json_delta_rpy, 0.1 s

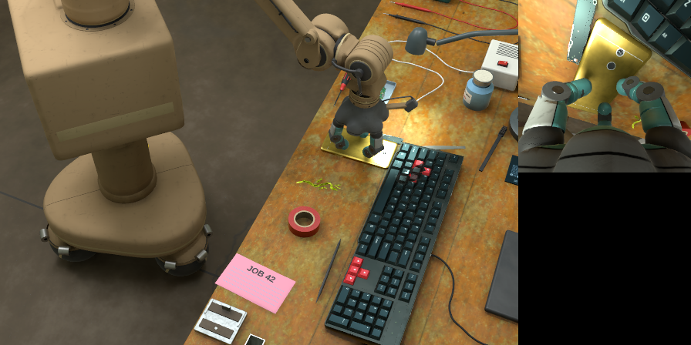R 457 -533 34, 0 0 -100, -71 -71 0, 39, tips 0 -31 120, 26 15 120, -26 15 120. Camera -65 -1401 1080, 21 62 -75, 94 -35 -2

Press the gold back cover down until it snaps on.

{"arm": {"position": {"x": 0.9, "y": 1.2, "z": 0.1}}}
